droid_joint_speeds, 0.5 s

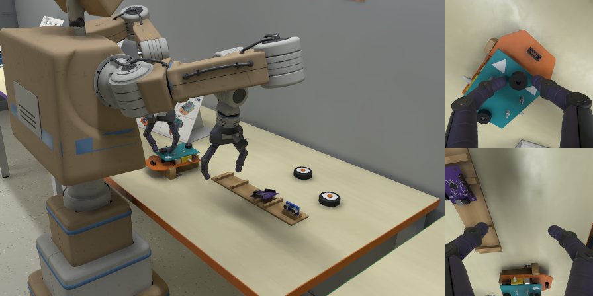R joints 111 46 -108 135 -70 5 9, 298 -237 105, 2 14 -99, -98 17 0, 80, tips 0 -49 146, 0 48 147. L joints 107 -2 -104 112 -71 8 153, 280 47 84, 0 0 -100, -62 79 0, 32, tips 0 25 146, 0 -24 147. Torso joints 422. Base. Camera -373 -1062 613, 58 72 -38, 78 -63 1

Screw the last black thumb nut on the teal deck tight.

[0.00, 0.00, 0.00, 0.00, 0.00, 0.00, 0.00, 0.37, 0.000, 0.000, 0.000, 0.000, 0.000, 0.000, 0.00, -0.01, 0.00, -0.01, 0.00, 0.00, -0.03, 0.88, 0.000, -0.015, -0.001, 0.000, 0.016, -0.001, 0.000, 0.000, 0.000, 0.000]
